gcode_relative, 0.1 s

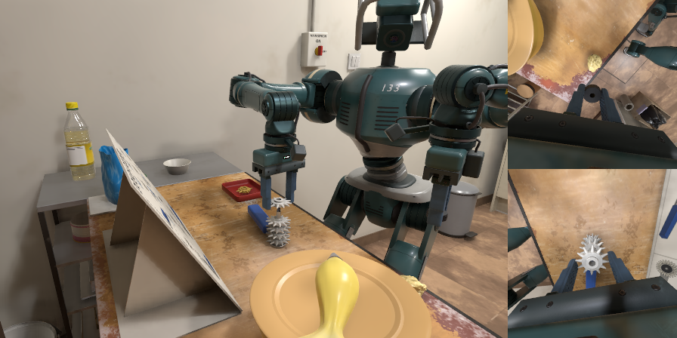R 494 10 114, 0 0 -100, 99 -15 0, 56. L 430 313 167, 0 0 -100, -99 -17 0, 28. Base. Camera 992 469 414, -64 -70 -32, -74 68 0

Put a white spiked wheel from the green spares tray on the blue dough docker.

T1 G91 G1 X0.1 Y0.0 Z-2.0 A0.0 B0.0 C0.0 S50.9
T2 G91 G1 X0.0 Y0.0 Z0.0 A0.0 B0.0 C0.0 S0.0
